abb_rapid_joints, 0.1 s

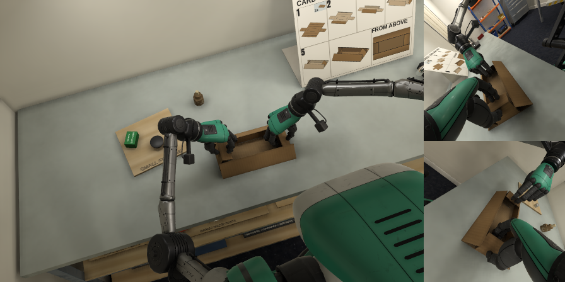R joints 109 45 -114 98 118 -47 -42, 493 -98 17, -3 -9 -100, 15 98 -10, 25, tips 15 27 124, 23 68 124, 6 68 124, -10 42 58, -22 41 53. L joints 59 28 -37 81 89 -93 -62, 524 97 55, -1 -10 -100, 16 98 -10, 23, tips 14 -28 124, 24 -65 126, 7 -67 126, -10 -40 66, -21 -39 60. Torso joints 230. Base. Camera -3 251 1082, 48 -12 -87, -39 -91 -10
T_ROB_R: MoveAbsJ [108.8,44.8,-114.3,97.6,117.7,-47.3,-42.3], vmax, fine, tool0;
T_ROB_R: g_MoveTo 25.3;
T_ROB_R: Set_thumb [15.1,27.5,123.6];
T_ROB_R: Set_index [23.4,67.8,124.3];
T_ROB_R: Set_middle [6.2,67.7,124.1];
T_ROB_R: Set_ring [-9.6,42.1,58.1];
T_ROB_R: Set_little [-21.8,40.9,52.9];
T_ROB_L: MoveAbsJ [59.4,28.3,-36.6,80.9,88.6,-93.1,-62.1], vmax, fine, tool0;
T_ROB_L: g_MoveTo 22.7;
T_ROB_L: Set_thumb [14.5,-28.3,124.0];
T_ROB_L: Set_index [23.6,-64.8,125.6];
T_ROB_L: Set_middle [6.8,-67.1,125.5];
T_ROB_L: Set_ring [-9.5,-40.1,66.4];
T_ROB_L: Set_little [-21.3,-38.9,59.9];
Set_torso [229.7];
Set_base [0.0,0.0,0.0];

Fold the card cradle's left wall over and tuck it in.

T_ROB_R: MoveAbsJ [108.2,44.6,-114.9,97.3,117.3,-47.1,-42.6], vmax, fine, tool0;
T_ROB_R: g_MoveTo 10.3;
T_ROB_R: Set_thumb [15.2,31.5,122.6];
T_ROB_R: Set_index [23.4,66.1,124.2];
T_ROB_R: Set_middle [6.2,67.4,124.0];
T_ROB_R: Set_ring [-9.7,42.2,57.8];
T_ROB_R: Set_little [-21.6,41.0,53.0];
T_ROB_L: MoveAbsJ [60.7,27.7,-40.3,81.3,83.7,-93.3,-60.5], vmax, fine, tool0;
T_ROB_L: g_MoveTo 21.6;
T_ROB_L: Set_thumb [14.6,-28.4,124.0];
T_ROB_L: Set_index [23.9,-64.5,124.8];
T_ROB_L: Set_middle [6.8,-64.8,125.0];
T_ROB_L: Set_ring [-9.5,-40.1,66.5];
T_ROB_L: Set_little [-21.3,-39.0,60.3];
Set_base [-0.1,0.1,0.0];
